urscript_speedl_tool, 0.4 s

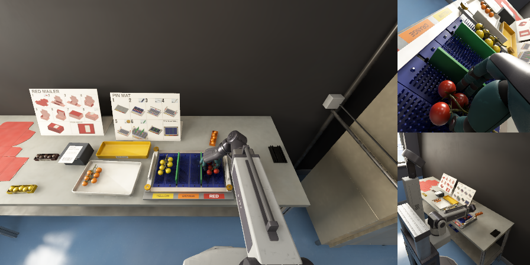R 59 766 490, 0 100 0, -100 0 1, 37, tips 14 19 122, 24 71 123, 6 70 122, -9 31 78, -18 32 70. Base. Head 1 46. Camera 832, 0 72 70, 100 0 0

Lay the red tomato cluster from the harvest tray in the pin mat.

speedl(in_tool([-0.001, 0.001, -0.026, 0.00, 0.00, 0.00]), a=5)
rq_move(117)
set_thumb([0.003, -0.017, 0.000])
set_index([0.000, 0.017, 0.000])
set_middle([0.000, 0.024, 0.001])
set_ring([0.000, 0.000, 0.000])
set_little([0.000, 0.000, 0.000])
set_base([0.000, 0.000, 0.000])
set_head([0.00, 0.00])
